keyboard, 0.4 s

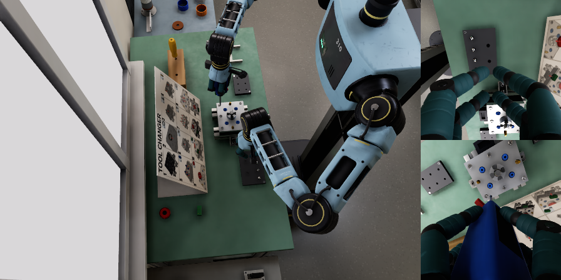R 12 1025 675, -1 100 1, -36 0 -93, 18, tips 20 -16 129, 19 18 130, -19 17 130, -19 -17 130. L 107 1073 441, 0 100 -1, -100 0 -1, 3, tips 19 10 131, 19 -10 131, -19 -9 131, -19 10 131. Base. Camera 2106, -2 91 41, 100 2 0

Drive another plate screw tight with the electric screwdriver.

R> f2 s26 x15
